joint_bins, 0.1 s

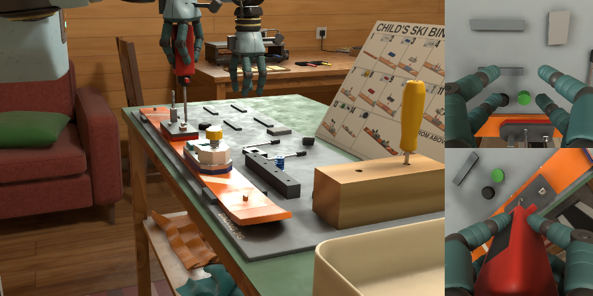R joints 97 0 -86 90 -84 93 44, 372 80 1011, 2 5 -100, -69 -72 -5, 14, tips 21 -15 128, 19 16 128, -19 17 129, -19 -19 130. L joints 89 29 -92 81 -90 86 -38, 533 99 930, 0 0 -100, 0 -100 0, 39, tips 19 28 131, 19 -28 131, -19 -28 131, -19 28 131. Torso joints 679. Base. Camera 89 -955 1140, 32 90 -30, 94 -34 0

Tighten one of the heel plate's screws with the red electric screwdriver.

128 128 128 128 128 128 128 1 128 128 128 128 128 128 128 128 128 128 128 128 128 128 128 128 128 128 128 92 128 128 128 128 128 128 128 128 128 128 128 128 128 128 128 128
